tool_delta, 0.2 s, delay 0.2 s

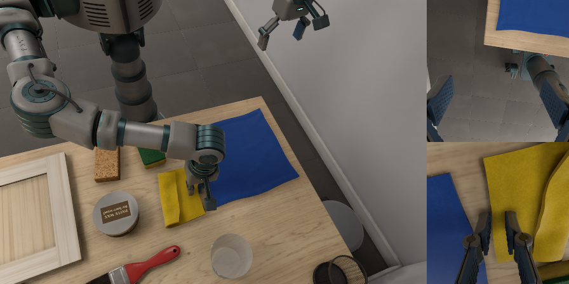R 9 722 302, -9 100 -3, -96 -9 -26, 17. L 204 473 599, 0 100 0, -89 0 -45, 96. Base. Camera 741, 7 85 53, 100 -8 0

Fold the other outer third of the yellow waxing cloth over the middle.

R500506502500500500490 L500500500 B500500500
